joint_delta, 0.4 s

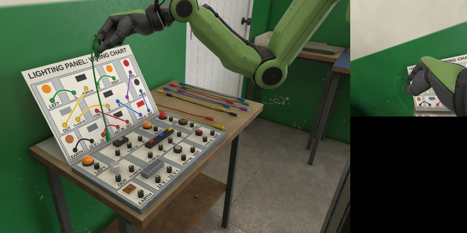R joints 19 6 112 -65 69, 641 -174 1175, 66 49 -57, 64 -76 9, 0, tips 16 36 125, 16 58 127, 7 45 63, -10 43 56. Torso joints 869. Camera 511 491 1332, -7 -88 -47, -100 8 1

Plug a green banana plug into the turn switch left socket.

R500500500500500499t502515495i502484495m500500500r500500500
